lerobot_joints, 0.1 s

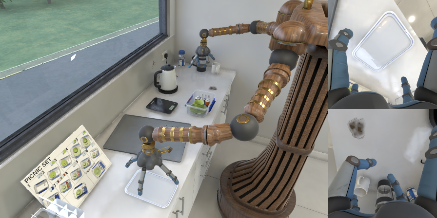R joints 66 77 -97 82 79 -81 49, 695 -537 169, -1 2 -100, 85 -53 -2, 53, tips 0 -37 179, 146 0 158, 0 36 179, -146 0 157. L joints 83 74 -101 75 77 -76 -5, 568 740 109, 0 0 -100, -100 -1 0, 195, tips 0 143 157, 113 0 178, 0 -139 161, -113 0 177. Torso joints 503. Base. Camera 151 1445 1102, 35 -74 -57, -91 -42 -2
{"right_j1.pos": 66.3, "right_j2.pos": 77.3, "right_j3.pos": -97.5, "right_j4.pos": 81.5, "right_j5.pos": 79.4, "right_j6.pos": -81.1, "right_j7.pos": 48.9, "right_grip.pos": 27, "right_thumb_x.pos": 0.0, "right_thumb_y.pos": -36.8, "right_thumb_z.pos": 178.8, "right_index_x.pos": 145.6, "right_index_y.pos": 0.1, "right_index_z.pos": 157.8, "right_middle_x.pos": 0.4, "right_middle_y.pos": 36.0, "right_middle_z.pos": 179.1, "right_ring_x.pos": -146.0, "right_ring_y.pos": 0.0, "right_ring_z.pos": 157.4, "left_j1.pos": 83.1, "left_j2.pos": 74.3, "left_j3.pos": -100.6, "left_j4.pos": 74.7, "left_j5.pos": 77.4, "left_j6.pos": -76.0, "left_j7.pos": -4.9, "left_grip.pos": 100, "left_thumb_x.pos": 0.0, "left_thumb_y.pos": 143.5, "left_thumb_z.pos": 157.3, "left_index_x.pos": 112.8, "left_index_y.pos": 0.1, "left_index_z.pos": 177.8, "left_middle_x.pos": 0.0, "left_middle_y.pos": -138.7, "left_middle_z.pos": 161.2, "left_ring_x.pos": -112.9, "left_ring_y.pos": -0.2, "left_ring_z.pos": 177.3, "t1.pos": 503.4, "forward.pos": 0.0, "left.pos": 0.0, "turn_left.pos": 0.0}

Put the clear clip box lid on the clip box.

{"right_j1.pos": 66.3, "right_j2.pos": 77.3, "right_j3.pos": -97.5, "right_j4.pos": 81.5, "right_j5.pos": 79.4, "right_j6.pos": -81.1, "right_j7.pos": 49.0, "right_grip.pos": 27, "right_thumb_x.pos": 0.0, "right_thumb_y.pos": -37.1, "right_thumb_z.pos": 178.8, "right_index_x.pos": 146.3, "right_index_y.pos": 0.1, "right_index_z.pos": 157.9, "right_middle_x.pos": 0.4, "right_middle_y.pos": 36.4, "right_middle_z.pos": 179.3, "right_ring_x.pos": -146.3, "right_ring_y.pos": -0.1, "right_ring_z.pos": 157.1, "left_j1.pos": 83.0, "left_j2.pos": 73.8, "left_j3.pos": -100.8, "left_j4.pos": 74.3, "left_j5.pos": 77.0, "left_j6.pos": -75.6, "left_j7.pos": -5.0, "left_grip.pos": 100, "left_thumb_x.pos": 0.0, "left_thumb_y.pos": 138.5, "left_thumb_z.pos": 160.3, "left_index_x.pos": 113.2, "left_index_y.pos": 0.1, "left_index_z.pos": 177.6, "left_middle_x.pos": 0.0, "left_middle_y.pos": -139.4, "left_middle_z.pos": 160.6, "left_ring_x.pos": -113.2, "left_ring_y.pos": -0.2, "left_ring_z.pos": 177.1, "t1.pos": 503.4, "forward.pos": 0.1, "left.pos": -0.1, "turn_left.pos": 0.0}
